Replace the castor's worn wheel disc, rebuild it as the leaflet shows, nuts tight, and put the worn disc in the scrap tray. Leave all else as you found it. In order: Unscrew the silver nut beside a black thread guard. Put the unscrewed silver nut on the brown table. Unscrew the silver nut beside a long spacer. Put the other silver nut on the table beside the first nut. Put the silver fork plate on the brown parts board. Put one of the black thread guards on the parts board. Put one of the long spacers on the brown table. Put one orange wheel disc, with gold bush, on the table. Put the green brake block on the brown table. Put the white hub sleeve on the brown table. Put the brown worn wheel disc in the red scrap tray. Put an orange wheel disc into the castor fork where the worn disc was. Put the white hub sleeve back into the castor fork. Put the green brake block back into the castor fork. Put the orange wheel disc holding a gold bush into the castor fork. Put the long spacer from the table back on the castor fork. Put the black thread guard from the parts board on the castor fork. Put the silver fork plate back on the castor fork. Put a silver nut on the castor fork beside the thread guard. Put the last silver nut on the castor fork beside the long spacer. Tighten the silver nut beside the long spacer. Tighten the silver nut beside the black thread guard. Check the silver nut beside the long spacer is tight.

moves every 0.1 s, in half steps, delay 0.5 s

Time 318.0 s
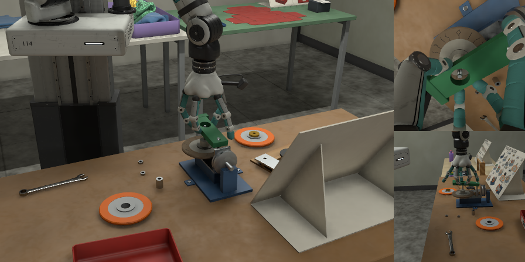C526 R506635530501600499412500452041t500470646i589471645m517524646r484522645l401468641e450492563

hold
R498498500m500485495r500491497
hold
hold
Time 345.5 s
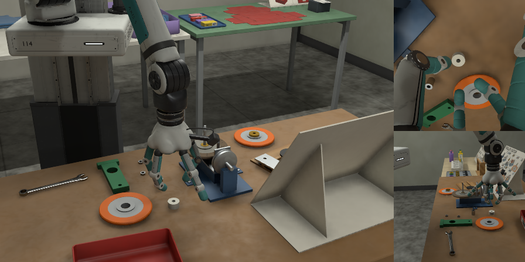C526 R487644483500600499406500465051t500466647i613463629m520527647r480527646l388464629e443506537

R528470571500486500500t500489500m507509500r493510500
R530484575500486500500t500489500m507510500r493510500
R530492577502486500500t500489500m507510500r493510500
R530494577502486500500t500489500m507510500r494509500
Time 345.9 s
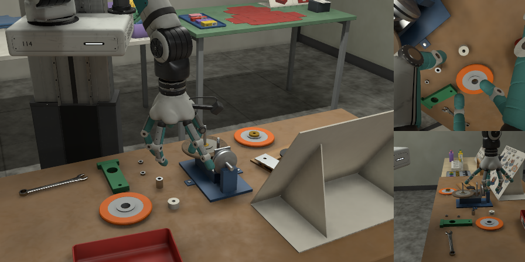C526 R490628489500600500410500456076t500454647i613463629m527537647r473537647l388464629e440496545

R530496577500486500500t500489500m507509500r494509500
R530496577500486498500t500489500m506509500r494509500
R528494571500486498500t500489500m506509500r493509500
R523498564502486500500t500489500m506509500r493509500
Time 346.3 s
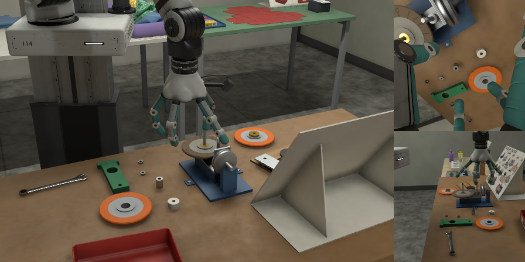C526 R497624504500600500416500446104t500439647i613463629m535548647r464549647l388464629e441491554

R521502553502488500500
R516506541500492500500t500497499
R510516526500496500500
R504522513
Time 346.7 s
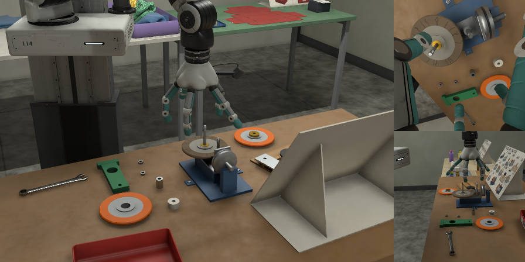C526 R503624520500600499422500438133t500425647i613463629m543560647r457560647l388464629e444488561

R499518504
R498510502500498498500
hold
hold
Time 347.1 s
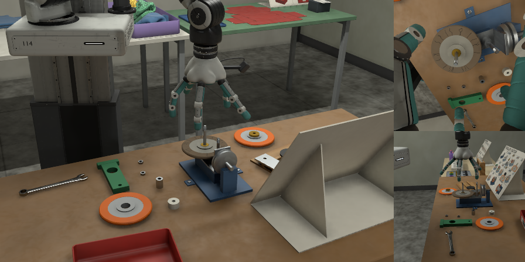C526 R507626529500600500426499433147t500418646i613463629m548566647r452566647l388464629e446489565

hold
Ri498501502m501501500r500501500l501500502
Rt500497501i491503507m502503500r498503500l508502507
Rt500494501i482506513m504505500r497505500l518506513
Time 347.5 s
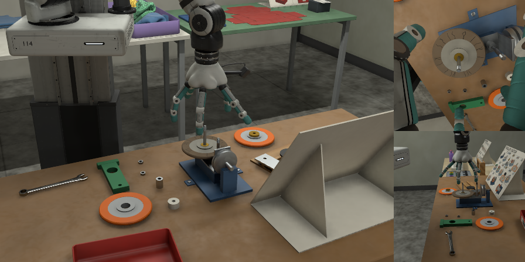C526 R508629529500600500427500432147t500418646i613463629m548566647r452566647l388464629e448490564

Rt500493500i477507514m504505500r496505500l524508515
Ri482506510r497504499l518506509
Rm501502500r499502500
hold
hold
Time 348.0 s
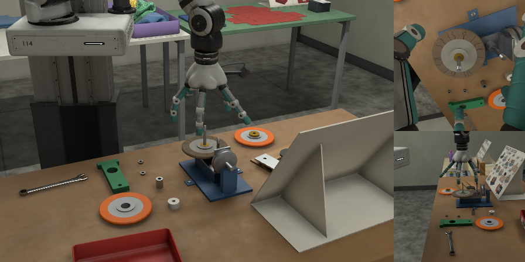C526 R508629529500600500427500432152t500416647i607465634m549568647r451568647l393465634e448490564

Ri498500501m500499500
R498502502t500504500i495501501m498497500r502497500l503501500
R498506502t500507500i493502500m496494500r504494500l506502500
R497512504t500509500i491503500m495493500r505493500l509503500
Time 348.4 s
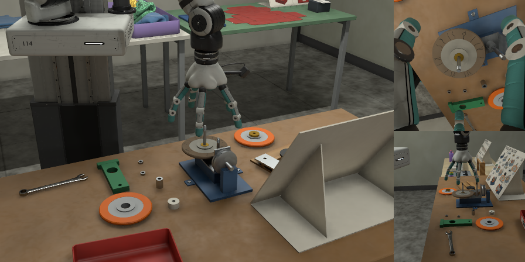C526 R508629529500600500427500432158t500410646i587472646m553573647r447573646l415472647e448490564

R497520504t500503500i497501500m498497500r502497500l504501500
R496530501t500502500i496501500m498498500r502497500l504501500
R496538499t500501500i497501500m498498500r502497500
R495546503t500503500
R497552506t500500501m500499500r500499500l501501500
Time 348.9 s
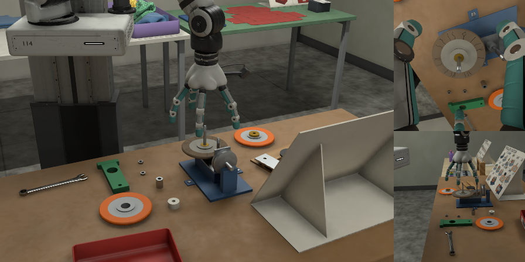C526 R508630529500600500427500432152t500416647i580474647m549568647r451568647l420474647e449491564

R499548504t500504501i493503501m496495501r504494501l508503501
R500542502t500502499i500500499m500500499r500500499l500500499
R498532500t500504500i495502501m497496501r503496501l504501501
R496524499t500499499i504499499m502502499r498503499l496499499
